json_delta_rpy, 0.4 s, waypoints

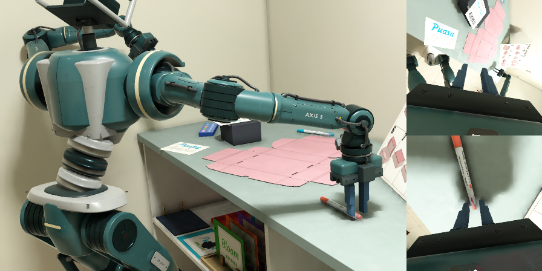R 99 -718 825, 0 0 -100, 85 -53 0, 24. L 424 85 1084, 1 -71 -71, 0 -71 71, 32. Base. Camera -1076 -1148 1338, 79 56 -25, 56 -82 -8

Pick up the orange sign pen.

{"right": {"position": {"x": 0.3, "y": 0.1, "z": -11.0}, "rotation": {"roll": -0.1, "pitch": 0.0, "yaw": -0.1}}, "left": {"position": {"x": -0.1, "y": -0.2, "z": -0.1}}, "base": {"forward": 0.0, "left": -0.1, "turn_left": 0.0}}
